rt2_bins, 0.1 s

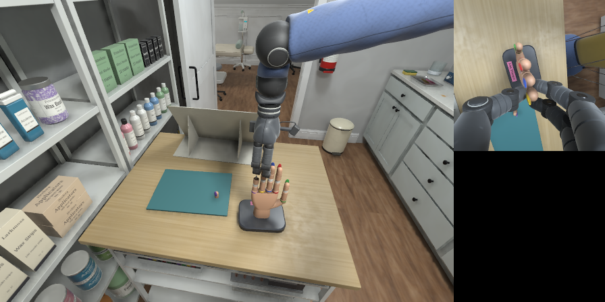R 621 -136 1123, -13 -1 -99, -92 38 12, 4, tips 0 -14 176, 15 14 177, -15 9 176. Camera 143 -9 1569, 79 -2 -61, -3 -100 0

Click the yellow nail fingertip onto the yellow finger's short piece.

0 128 128 126 128 128 128 255 128 128 128 128 128 128 128 128 128
